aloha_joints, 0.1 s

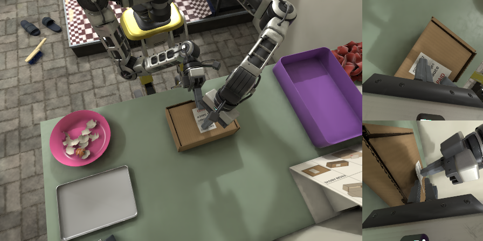R joints 15 -3 -54 114 -57 -85 -37, 459 -21 898, 95 -22 -24, 23 -5 97, 12. L joints 86 15 -84 76 91 -72 -14, 526 -32 890, 11 -37 -92, -96 -29 0, 0. Torso joints 330. Base. Camera 674 -220 1498, -30 18 -94, 41 91 4
[1.502, 0.270, -1.469, 1.319, 1.582, -1.253, -0.247, 0.00, 0.266, -0.052, -0.950, 1.987, -0.991, -1.491, -0.651, 0.11, 0.330, 0.000, 0.000, 0.000]

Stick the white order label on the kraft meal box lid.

[1.494, 0.266, -1.475, 1.310, 1.578, -1.249, -0.252, 0.00, 0.268, -0.038, -1.023, 2.025, -1.012, -1.566, -0.636, 0.11, 0.330, 0.000, 0.000, 0.000]
